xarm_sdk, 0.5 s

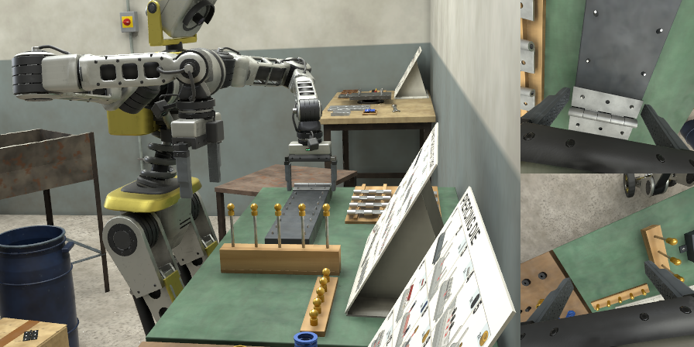R 312 -454 216, 0 0 -100, 0 100 0, 110. L 305 234 43, -1 0 -100, -99 -17 0, 110. Base. Camera 875 -1592 511, -36 91 -22, 93 36 -5
right.set_servo_cartesian([311.6, -453.6, 216.3, -180.0, 0.0, 180.0])
right.set_gripper_position(850)
left.set_servo_cartesian([304.6, 233.6, 42.5, 179.7, 0.3, -80.2])
left.set_gripper_position(850)
base.move(0.0, 0.0, 0.0)

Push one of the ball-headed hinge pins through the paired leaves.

right.set_servo_cartesian([330.4, -438.6, 213.5, -182.4, 2.3, 189.6])
right.set_gripper_position(734)
left.set_servo_cartesian([304.4, 233.4, 52.8, 179.8, 0.3, -80.2])
base.move(-0.2, 0.0, 0.0)
